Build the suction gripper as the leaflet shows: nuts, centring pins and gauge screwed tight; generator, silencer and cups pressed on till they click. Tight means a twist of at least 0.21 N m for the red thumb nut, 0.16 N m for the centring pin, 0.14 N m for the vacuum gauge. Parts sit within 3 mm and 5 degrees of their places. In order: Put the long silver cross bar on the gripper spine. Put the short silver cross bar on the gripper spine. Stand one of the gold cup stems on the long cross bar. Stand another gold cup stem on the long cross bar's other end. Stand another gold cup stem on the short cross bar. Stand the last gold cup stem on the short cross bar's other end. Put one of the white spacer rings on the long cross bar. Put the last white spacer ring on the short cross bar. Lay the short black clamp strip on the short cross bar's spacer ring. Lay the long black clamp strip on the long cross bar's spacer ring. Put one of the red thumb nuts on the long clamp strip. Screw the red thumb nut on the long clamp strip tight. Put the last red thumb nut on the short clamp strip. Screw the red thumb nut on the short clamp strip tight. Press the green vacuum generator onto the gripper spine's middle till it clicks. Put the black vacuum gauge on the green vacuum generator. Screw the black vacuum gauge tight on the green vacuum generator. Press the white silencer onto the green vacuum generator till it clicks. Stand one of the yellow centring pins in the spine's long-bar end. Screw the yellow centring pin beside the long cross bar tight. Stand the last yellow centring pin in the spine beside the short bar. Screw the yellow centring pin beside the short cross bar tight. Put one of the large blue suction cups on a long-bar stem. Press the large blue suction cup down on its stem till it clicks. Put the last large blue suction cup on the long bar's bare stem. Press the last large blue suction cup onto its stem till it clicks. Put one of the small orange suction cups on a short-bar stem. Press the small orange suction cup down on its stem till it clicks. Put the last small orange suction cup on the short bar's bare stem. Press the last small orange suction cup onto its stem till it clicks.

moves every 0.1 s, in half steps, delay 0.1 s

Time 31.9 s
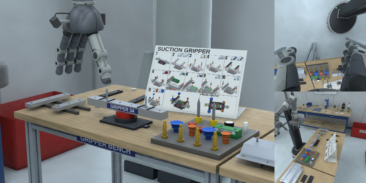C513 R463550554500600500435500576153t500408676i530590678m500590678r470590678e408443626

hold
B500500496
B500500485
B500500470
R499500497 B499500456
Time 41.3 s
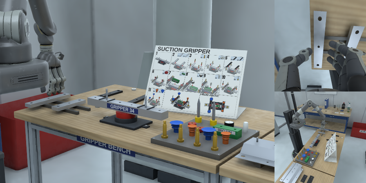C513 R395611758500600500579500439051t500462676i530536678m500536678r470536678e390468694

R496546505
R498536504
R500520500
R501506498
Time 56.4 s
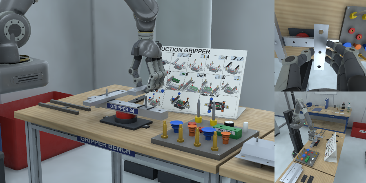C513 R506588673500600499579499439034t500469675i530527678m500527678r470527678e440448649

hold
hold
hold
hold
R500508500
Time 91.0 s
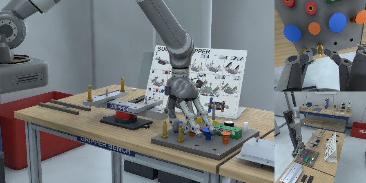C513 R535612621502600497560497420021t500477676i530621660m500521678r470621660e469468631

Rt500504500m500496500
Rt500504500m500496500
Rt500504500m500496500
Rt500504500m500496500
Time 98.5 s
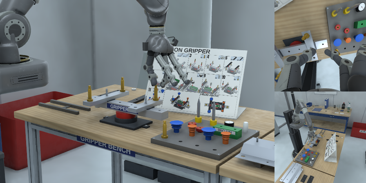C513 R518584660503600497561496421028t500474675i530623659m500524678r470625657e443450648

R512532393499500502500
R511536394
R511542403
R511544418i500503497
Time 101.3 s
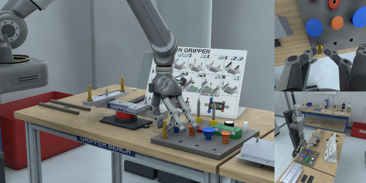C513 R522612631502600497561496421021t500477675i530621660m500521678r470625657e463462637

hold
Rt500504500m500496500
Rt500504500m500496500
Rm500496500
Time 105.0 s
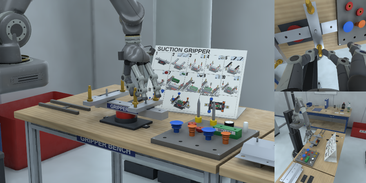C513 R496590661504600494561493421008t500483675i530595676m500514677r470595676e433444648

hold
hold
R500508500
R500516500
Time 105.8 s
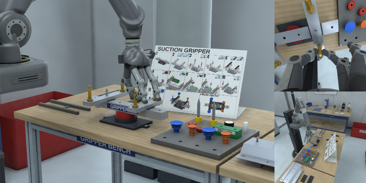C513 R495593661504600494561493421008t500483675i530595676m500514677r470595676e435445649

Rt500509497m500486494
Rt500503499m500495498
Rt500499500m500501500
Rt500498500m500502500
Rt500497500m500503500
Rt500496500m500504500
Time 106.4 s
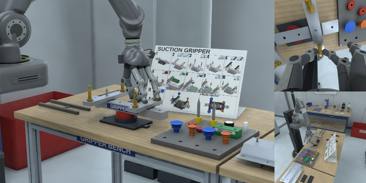C513 R495593661504600494561493421014t500480675i530595676m500517677r470595676e435445649

Rt500492500i500514493m500508500r500514492
Rt500494500i500520489r500517491
Rt500496501i500522486r500517490
Ri500515489m500502501r500515490
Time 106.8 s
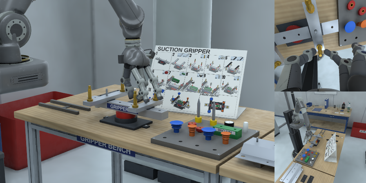C513 R495593661504600494561493421026t500474675i530612667m500524677r470610668e435445649

Ri500511491r500513490
Ri500507494r500511492
hold
Rr500503497
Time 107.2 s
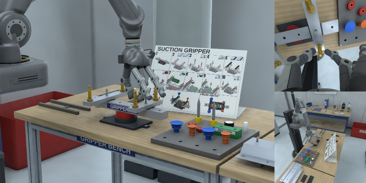C513 R495593661504600494561493421028t500474676i530623658m500524678r470624658e435445649

Ri500501499
R500498500
R500486500r500501499
R500472500i500501500
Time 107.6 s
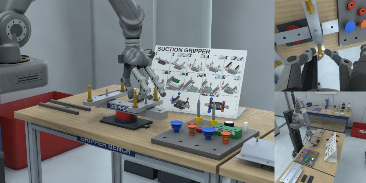C513 R496591661504600494561493421028t500474676i530624657m500524678r470624657e434445649

R500460500
R500454500
R498462504
R497474505
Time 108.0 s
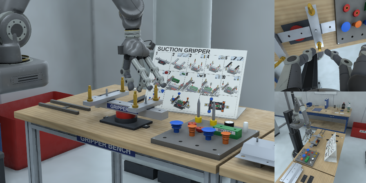C513 R495582661504600494561493421028t500474676i530625657m500524678r470625657e428441645

R498486504
R499496502
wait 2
Rt500496501m500503501
Rt500481506m500519505
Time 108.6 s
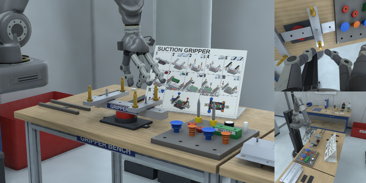C513 R495581662504600494561493421028t500474676i530625657m500524678r470625657e427440645

Rt500457506m500543505
Rt500443500m500557499
Rt500452496m500548495
Rt500471494m500529494
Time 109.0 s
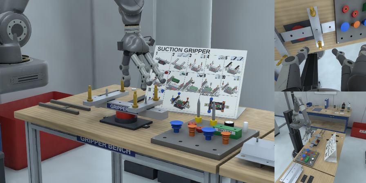C513 R495581662504600494561493421117t500431682i530625657m500571683r470625657e427440645

Rt500483495
Rt500490497
Rt500494498
R497492507500496500500t500507499m500492500
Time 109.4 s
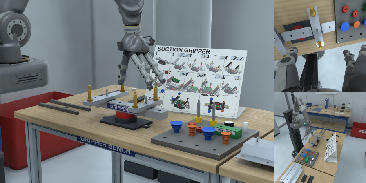C513 R495581662504600494561493421153t500407676i530625657m500590678r470625657e427440645

R490478520500488500500t500512500m500488500
R478474541500484500500
R468480562499484502500t500509499m500490499
R466488570499474502500t500508499m500490499
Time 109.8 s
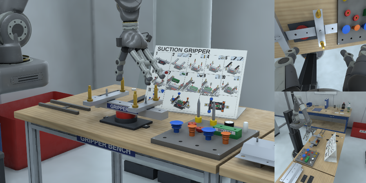C513 R491576668504600495568493427137t500418677i530625657m500578679r470625657e423439645

R469494565500454504500t500507499m500489499
R467498564502440505500t500507500m500489500
R465500572502432505500t500507500m500488500
R457504584500430504500t500507500m500487500
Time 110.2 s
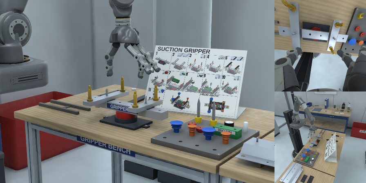C513 R484575684503600496590495457115t500427676i530625657m500565678r470625657e422439647

R451506596501434503500t500508500m500488500
R448508602501438503500t500509500m500488500
R448508603503440504500t500509500m500488495
R448512603503438504500t500509500m500488491
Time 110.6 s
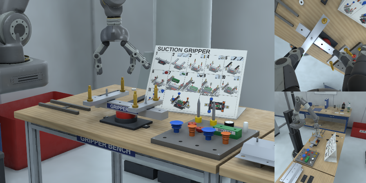C513 R473577706503600497600498508092t500435676i530625657m500550678r470625657e422442654

R449516600504434502500t500509499m500487484
R454522591504432502500t500510500m500488487
R461526577504430502500t500510500m500489491
R466534566502434501500t500511494m500497496
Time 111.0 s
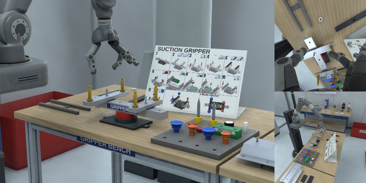C513 R462581727502600500582499557065t500445676i530625657m500534662r470625657e425448663

R469542559502442501500t500512490m500497499
R472558558504444500500t500512485m500498500
R473578556504444500500t500513486
R476594546504442500500t500510490
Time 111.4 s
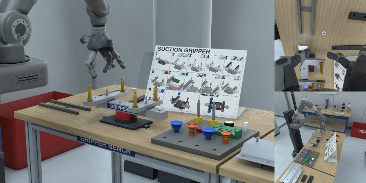C513 R455592741501600501547498588046t500460665i530625657m500529660r470625657e431457674

R483604534504442500500t500503500m500498499r500499501
R492596521504450500500t500498504i500497502m500493497r500496503
R496576509503460499500t500498501i500499500m500501500r500501500
R499554502504472497500t500501498i500501499m500502501r500501499
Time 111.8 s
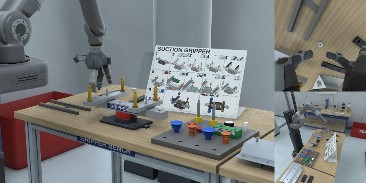C513 R452614748499600503508497600037t500465661i530623658m500525659r470623658e438471683

R500532500503484499500
R501516498503492499500t500502498
Rt500503499
hold
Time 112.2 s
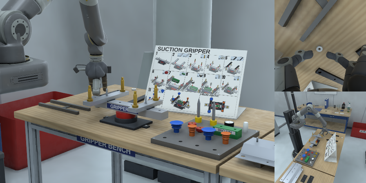C513 R452620748500600504495496600038t500467658i530625656m500528660r470624657e440474685

hold
hold
hold
R500516500
R500530500
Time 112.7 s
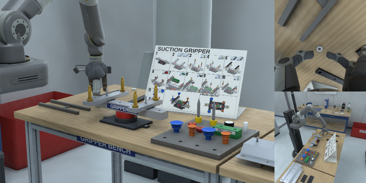C513 R452621748500600505496495600037t500469658i530625656m500529660r470624657e440474685

R500534500
R500528500
R501522498
R500516500
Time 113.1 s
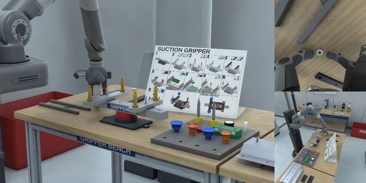C513 R452628748500600504496496600037t500469658i530625656m500529660r470624657e441479688

hold
R500504500
Rt500500501
hold
Rt500503501m500496500
Rt500504501m500495500
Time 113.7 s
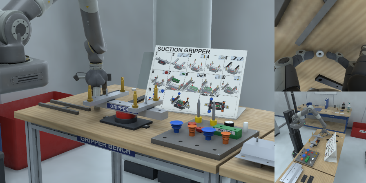C513 R452628748500600504496496600036t500470657i530625656m500528660r470624657e440479688

Rm500495500
Rt500504501m500495500
Rm500495500
Rm500495500
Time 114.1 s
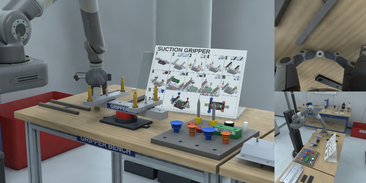C513 R452628748500600504496496600026t500473658i530625656m500522660r470624657e440479688

Rt500503500m500495500
Rt500504500m500495500
Rm500495500
Rt500499501m500499500
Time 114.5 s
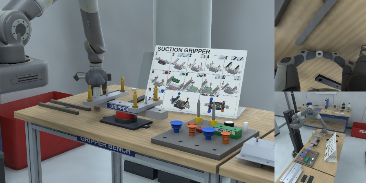C513 R452628748500600504496496600018t500476658i530625656m500517661r470624657e440479688

Rt500501500i500497503m500497498r500498502
Rt500501499i500493506m500496497r500495505
Rt500502499i500493506r500493506
Rt500503499i500493506m500495498r500492506
Ri500492506r500492506
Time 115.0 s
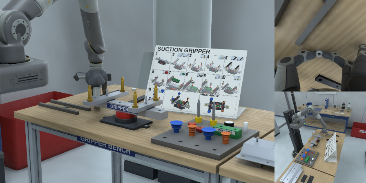C513 R452628748500600504496496600018t500476657i530619662m500516659r470619661e440479688

Rt500503500i500492506r500492506
Rr500492505
Ri500494504r500492505
R501496498i500494504r500492505
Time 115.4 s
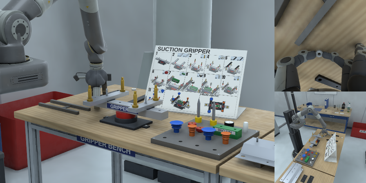C513 R452628748500600505496495600017t500476657i530613667m500516659r470611667e440479688

R501488498r500492505
R499484497t500504499i500495503m500496499r500492505
R501478498
R503468493
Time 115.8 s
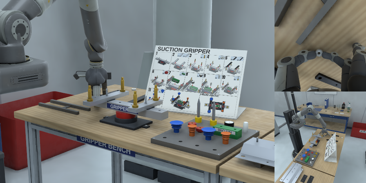C513 R452626748500600505496495600015t500477658i530607671m500515660r470603672e440477686

R505456480497500501500i500497501m500495498r500498501e506468470
R511442459
R521430439i500497502m500494498
R525426425i500497502
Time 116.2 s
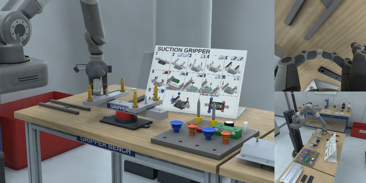C513 R454615741500600504496496600015t500477658i530603672m500515660r470600674e441466676

R527430417497500501500
R529436412
R529438412
R529444412497500501500
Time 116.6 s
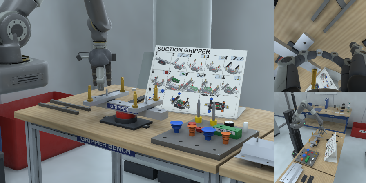C513 R460599723500600504496496600015t500477658i530601674m500515661r470600674e439452659

R525456417
R521478434
R516496454496500500500
R508508475
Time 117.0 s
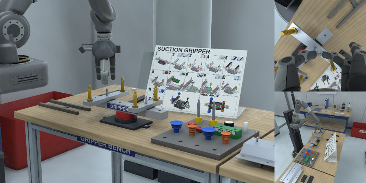C513 R465591706500600503496497600015t500477658i530601674m500515661r470600674e437446648

R504512491
R502508496
hold
hold
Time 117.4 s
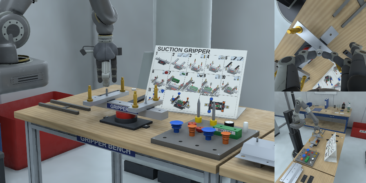C513 R466593704500600502496498600015t500477658i530601674m500515661r470600674e437446648

hold
hold
R499504502505500504500
R500508504508500506500
R501510503
